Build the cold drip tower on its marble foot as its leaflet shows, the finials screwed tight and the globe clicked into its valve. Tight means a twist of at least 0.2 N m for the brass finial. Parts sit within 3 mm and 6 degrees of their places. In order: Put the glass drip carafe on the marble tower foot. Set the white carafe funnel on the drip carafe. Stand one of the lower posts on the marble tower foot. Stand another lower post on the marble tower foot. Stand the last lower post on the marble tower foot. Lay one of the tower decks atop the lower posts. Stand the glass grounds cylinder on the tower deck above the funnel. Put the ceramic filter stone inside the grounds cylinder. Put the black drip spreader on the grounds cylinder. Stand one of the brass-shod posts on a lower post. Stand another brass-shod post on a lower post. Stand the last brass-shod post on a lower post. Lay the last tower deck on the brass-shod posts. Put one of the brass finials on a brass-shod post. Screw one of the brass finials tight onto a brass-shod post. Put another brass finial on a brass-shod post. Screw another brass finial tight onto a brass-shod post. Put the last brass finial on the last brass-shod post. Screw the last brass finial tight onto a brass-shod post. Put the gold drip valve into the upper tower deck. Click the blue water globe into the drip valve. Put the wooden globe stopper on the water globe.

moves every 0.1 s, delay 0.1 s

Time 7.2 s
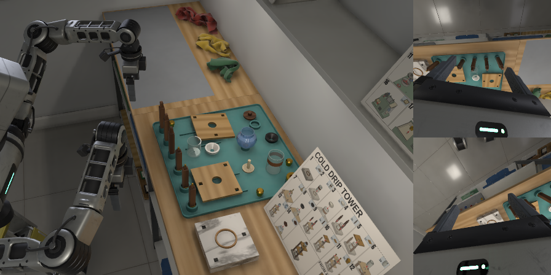C544 R445732439500600500498500600110e429701373 L444721541500600500498500600110e373678549

hold
B500500503
B500500509
B500500518
B500500528
R500500501 L499500501 B500500537
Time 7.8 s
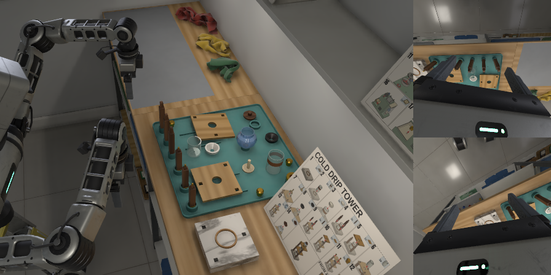C544 R445732446500600500492500600110e432701377 L437721547500600500492500600110e367678551

B500500545
B500500552
B500500559
B500500565
R499500501 L499500501 B500500570
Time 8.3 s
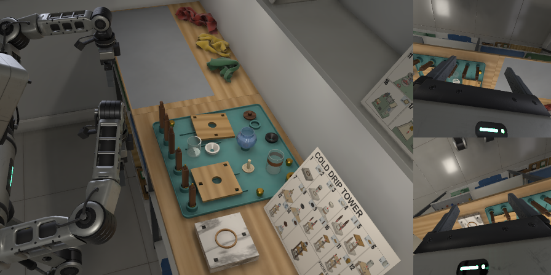C544 R440732467500600500470500596110e442701397 L410721565500600500470500595110e343678553

B500500574
B500500578
B500500580
B500500581
B500500581
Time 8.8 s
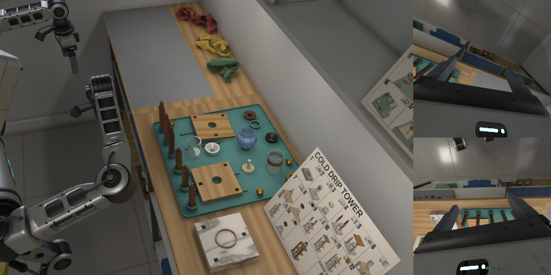C544 R427732495500600500443500582110e449701427 L369721579500600500443500582110e309678548

B500500581
B500500578
B500500575
B500500571
B500500566
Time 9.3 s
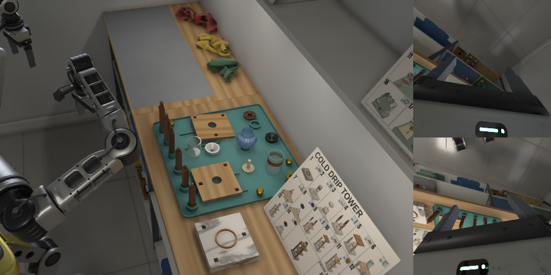C544 R409732514500600500424500565110e447701458 L331721580500600500424500565110e278678533

B500500559
B500500553
R501500500 L501500500 B500500546
L501500500 B500500537
B500500528
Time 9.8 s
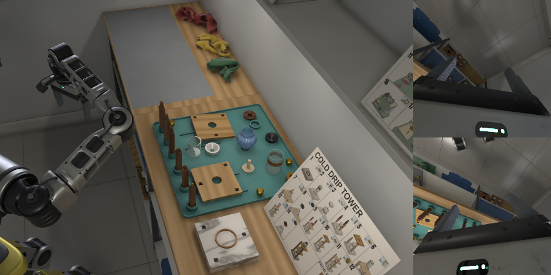C544 R392732525500600500413500548110e441701477 L303721575500600500412500548110e261678518

B500500519
R501500499 L501500500 B500500511
L502500500 B503500503
B512500500
B524500500
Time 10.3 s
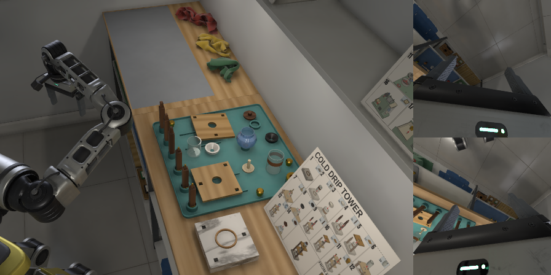C544 R391732529500600500411500546110e441701482 L301720576500600500411500546110e259678517

B537500500
L500501502 B547500500
B555500501
B561500501
B564500500
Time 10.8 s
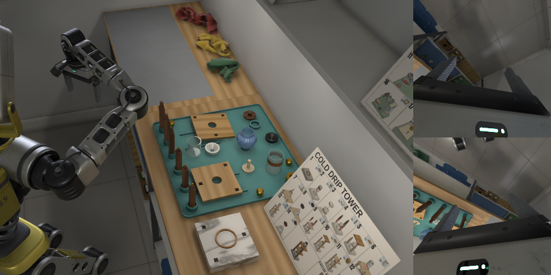C544 R404732554500600500411500546110e453701506 L314721602500600500411500546110e271678540

B563500500
B560500501
B554500501
B546500500
B536500500
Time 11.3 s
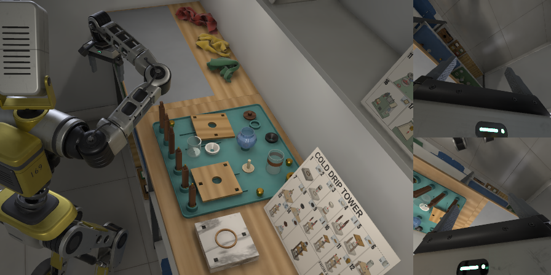C544 R418732581500600500411500546110e467701534 L327721628500600500411500546110e285678568

B524500500
B512500500
B502500498
B499500494
B499500488
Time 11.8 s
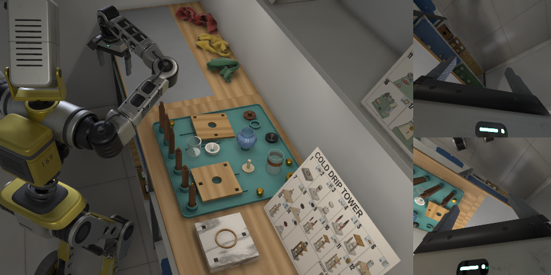C544 R420732584500600500412500547110e470701539 L331720632500600500412500547110e289678574

B500500483
B501500477
L501500500 B501500472
R501500500 B501500466
B500500461
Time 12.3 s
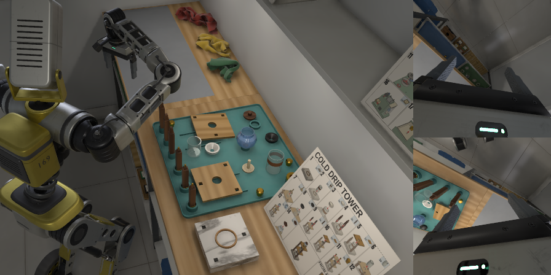C544 R430732579500600500417500556110e474701529 L346721636500600500417500556110e297677582

B500500456
B500500452
B500500447
L501500500 B500500442
B500500438
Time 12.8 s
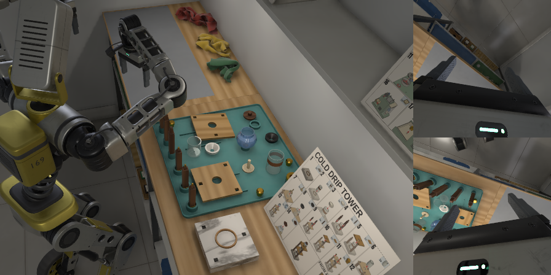C544 R444732568500600500428500570110e479701510 L371721639500600500428500569110e315677595

R501500499 B500500435
B500500431
B500500428
B500500425
B500500423
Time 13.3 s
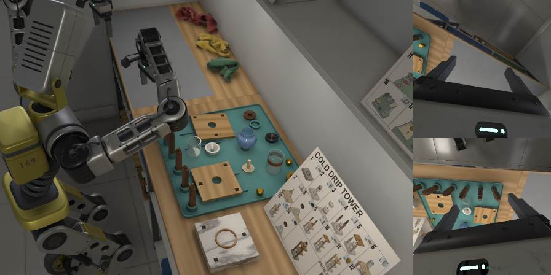C544 R462732544500600500451500587110e480701481 L413721634500600500451500587110e344677607

B500500420
B500500418
B500500417
B500500416
B500500415
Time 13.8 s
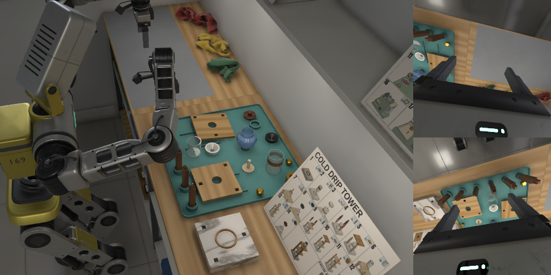C544 R473732515500600500481500598110e470701450 L455721615500600500481500598110e380677611

B500500414
B500500414
B500500414
B500500415
B500500417
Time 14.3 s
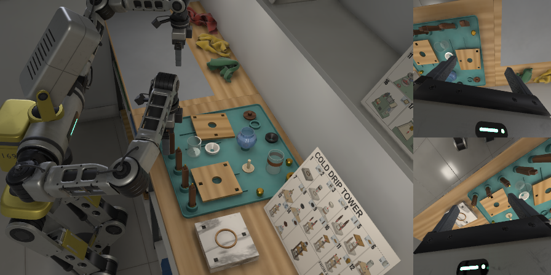C544 R475732482500600500514500599110e451701421 L489721583500600500513500599110e417677603

B500500418
L500500500 B500500419
B500500422
B500500425
B500500427
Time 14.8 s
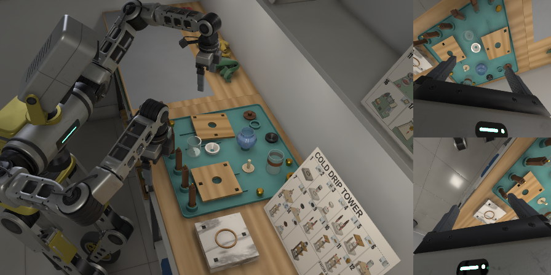C544 R468732455500600500540500592110e426701402 L509721549500600500539500592110e448677585

B500500430
B500500433
B500500437
B500500441
B500500446
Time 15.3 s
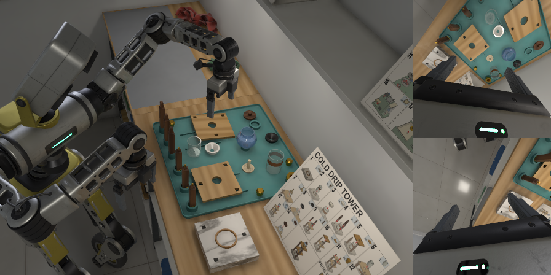C544 R455732434500600500561500579110e401701392 L518721514500600500561500579110e468677565

B500500450
R501500501 L500500501 B500500455
B500500460
B500500465
B500500470
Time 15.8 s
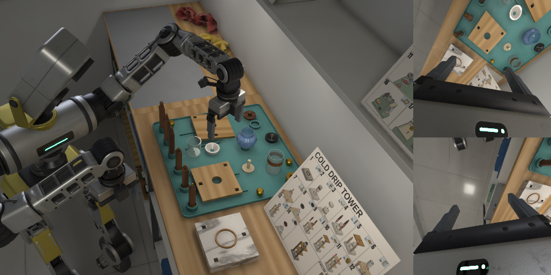C544 R444732421500600500573500568110e384701389 L519721490500600500573500568110e478677548

B500500475
L500500501 B500500481
B500500486
B500500492
hold
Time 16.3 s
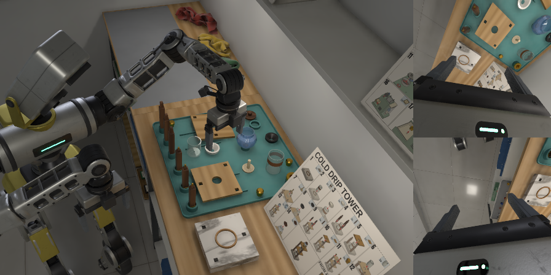C544 R439732417500600500578500563110e377701389 L518721481500600500578500563110e481677542

hold
hold
R500497500 L500497500
R500490500e500491500 L500490500e500491500
R500482500e500482500 L500482500e500482500
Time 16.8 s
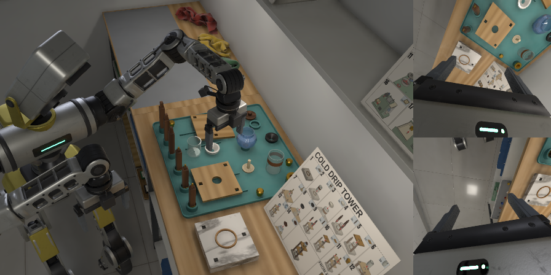C544 R439730417500600500578500563110e377700389 L519719481500600500578500563110e481676542

R500476500e500477500 L500476500e500477499
R500475500e500476501 L500474500e499477499
R500476500e500477501 L500476500e499478499
R500481500e500481500 L499481500e500480500
R500481500e500481500 L500482500e500480500
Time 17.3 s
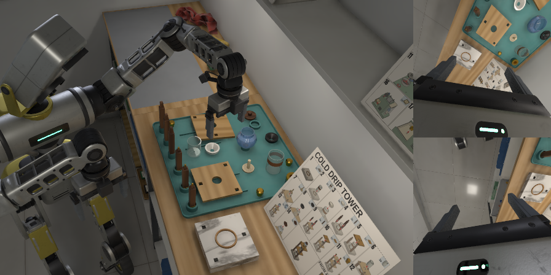C544 R439716417500600500578500563110e377687389 L518705481500600500578500563110e481664541

R500482500e500481499 L500482500e500480500
R500486500e499483498 L500485500e501482501
R500494500e499491498 Le502490502
hold
R500500500
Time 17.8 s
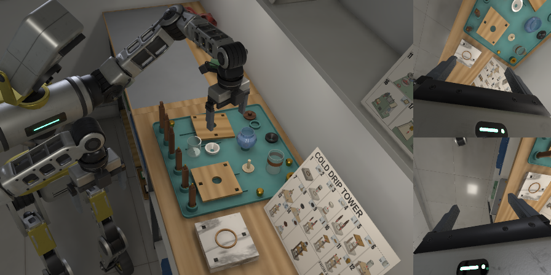C544 R439712417500600500578500563110e377681389 L518700481500600500578500563110e482657542

L500499500
hold
L501500501
L504506506500498500500
L508514514499496499474
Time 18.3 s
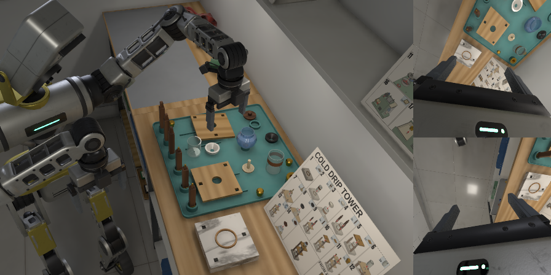C544 R439712417500600500578500563110e377681389 L519701482500600500577500564110e482658543

L513523522498494498500
L517530529497491498500
L520534531497490497500
L520535531498490497500
L521535530498490497500
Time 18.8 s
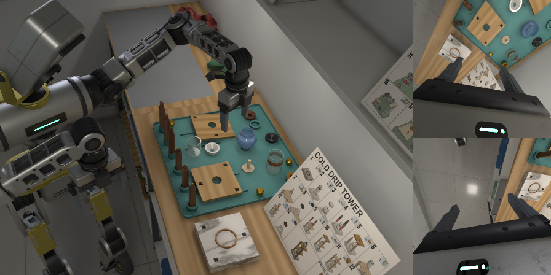C544 R439711417500600500578500563110e377681389 L528717497505600496566500575084e484672557

L522536529498490497500
L524536527498490497500
L527536525498490496500e502538511
L529536522499490496500e501527506
L530535519499490496500
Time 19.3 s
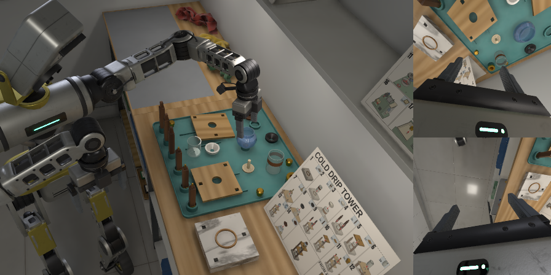C544 R439711417500600500578500563110e377681389 L544739511513599493549500587084e485692564

L533535517499490496500
L535534515498490496500
L536535514498490496500
L537535513499490496500
L535535512500490496500
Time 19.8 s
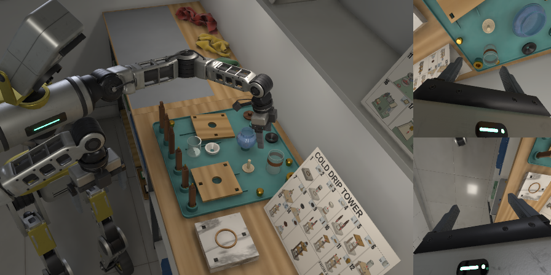C544 R439711417500600500578500563110e377681389 L561756518519598492534501594084e488712558

L532534510500490496500
L523529508499492496500
L514522505499494497500
L506511503
L502503501
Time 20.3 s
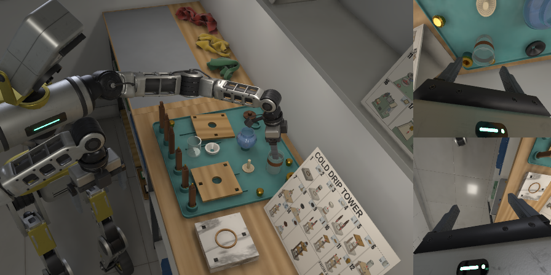C544 R439711417500600500578500563110e377681389 L572770521525597494522500598084e491721550

hold
hold
L501510501
L501521501
L501526500
L500524500
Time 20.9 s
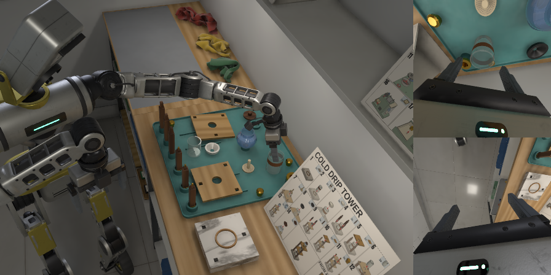C544 R439711417500600500578500563110e377681389 L572776522525597494522500598084e490724549

L500519500
L500513500
L500507500
hold
hold
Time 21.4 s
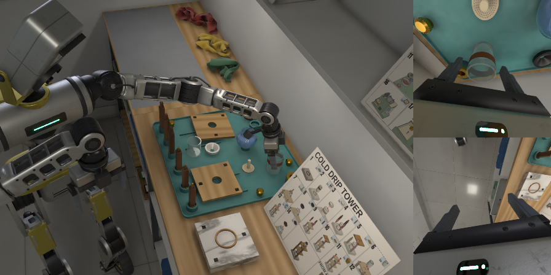C544 R439711417500600500578500563110e377681389 L572783522525597494522500598084e490726548

L500499500500499500468
hold
hold
hold
hold
hold
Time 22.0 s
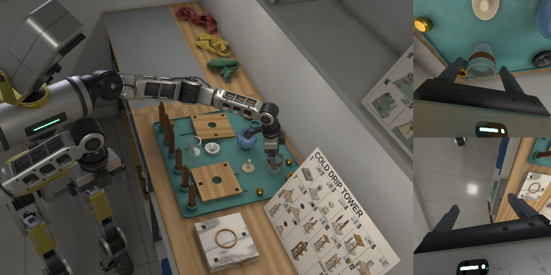C544 R439711417500600500578500563110e377681389 L572783522525597495521500598076e490726548

hold
hold
L500499500
L500491500500500500493
L500480500
L500470500
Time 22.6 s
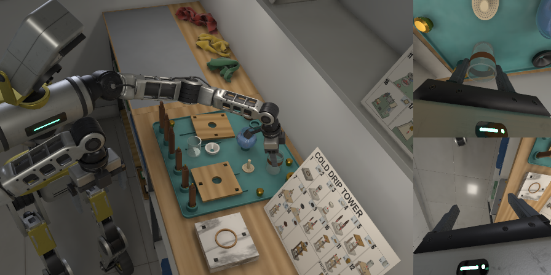C544 R439712417500600500578500563110e377681389 L572781522525597495521500598058e490725549

L500468500
L500479500
hold
hold
hold
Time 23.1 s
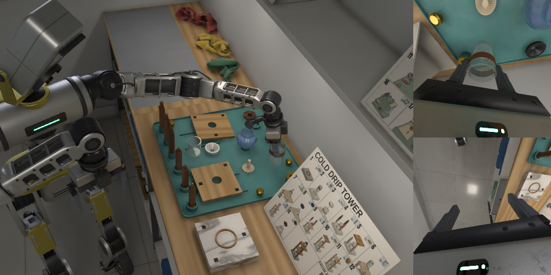C544 R439711417500600500578500563110e377681389 L572771522525597495521500598058e491721550

hold
hold
hold
L500500499
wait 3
L493497493500502500500
L484496484500505499500
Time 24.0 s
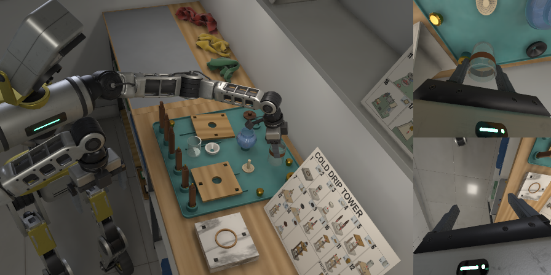C544 R439711417500600500578500563110e377681389 L571771520525597494522500598058e490721551

L474497474500508500500e494492517
L467498467500511500500
L464498464500512500500
L463497463500512501500
L465498461500512501500
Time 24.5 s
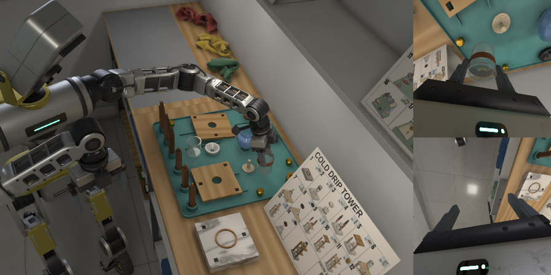C544 R439711417500600500578500563110e377681389 L554770504524597490540499592058e488718558

L466498460500512500500
L469498458499512500500
L471498456499512501500
L475498454500512500500
L477497453500512500500
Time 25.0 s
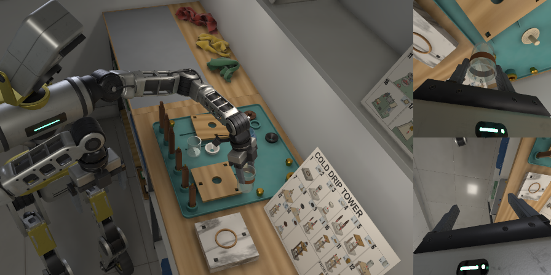C544 R439711417500600500578500563110e377681389 L538769483521597485558500582058e489726550

L480497452499512500500
L482498451499512500500
L484498451500512500500
L485498451500512500500
L486500451499512500500
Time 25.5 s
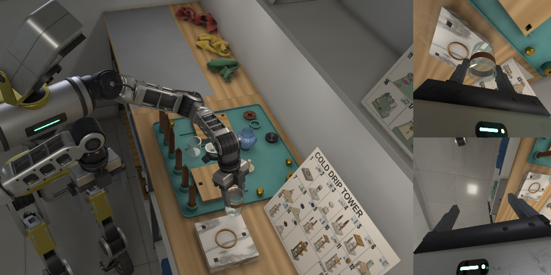C544 R439711417500600500578500563110e377681389 L528768457517597481575500566058e492734529

L487503454499511500500
L491509469500509499500
L495514485500506499500
L499510495
hold
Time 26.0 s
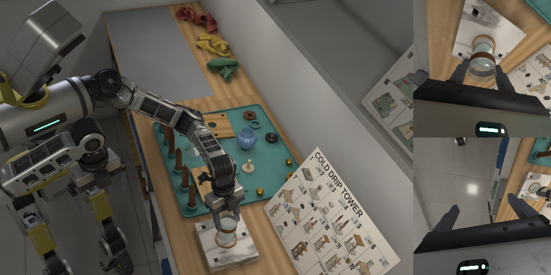C544 R439711417500600500578500563110e377681389 L523772440515597478585499553058e491737517

L500500500
hold
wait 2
L500500500500500501500
L501502501
L501504501500499501500
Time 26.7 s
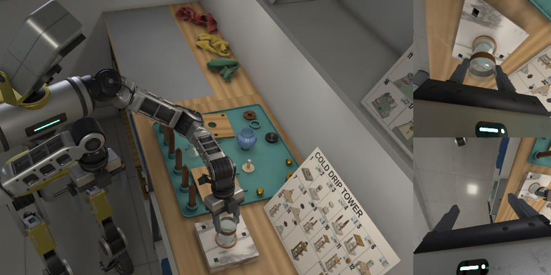C544 R439711417500600500578500563110e377681389 L523773440514597478584500554058e491737517

L501505501
L500504501
L499503501
L500503500
L500503500
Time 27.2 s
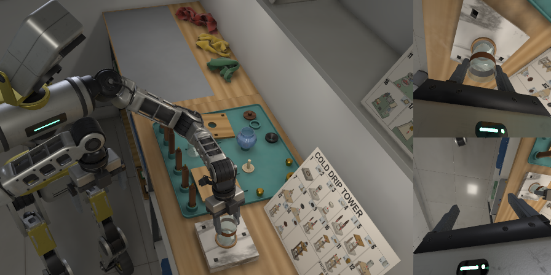C544 R439711417500600500578500563110e377681389 L523776440514597478584500554058e490738518

L500504500
hold
hold
L500501500501500500517
L500502500
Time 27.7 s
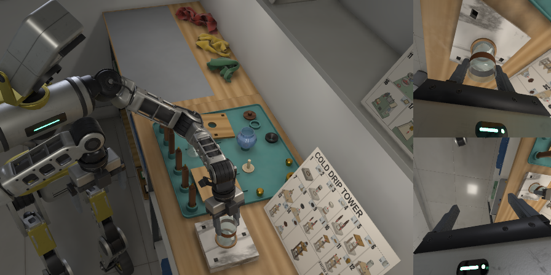C544 R439711417500600500578500563110e377681389 L523777440514597479584500554075e490738518

hold
hold
L500498500
L500490500
L501481500
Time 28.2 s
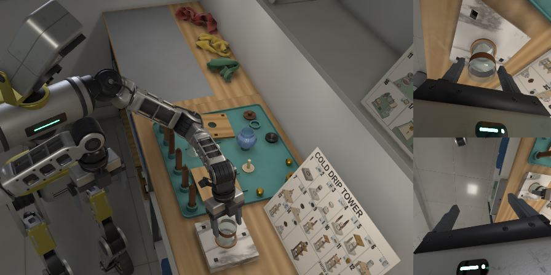C544 R439711417500600500578500563110e377681389 L524774440514597479584500554075e490738517

L503474503500501499500
L506469507501501497500
L516469519505502493500
L526472531508503489505
L530477540509503489500
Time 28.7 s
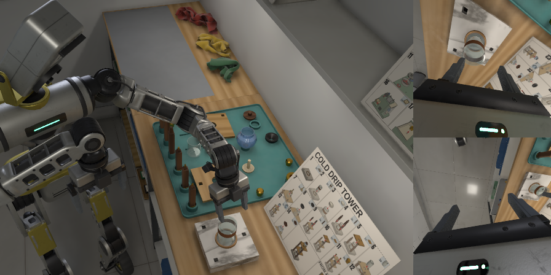C544 R439711417500600500578500563110e377681389 L530760448523596484585488551080e494731520

L528482546509502490500
L525486549508500492500
L521490550508498494500
L518493552508497496500
L514496553507497497500
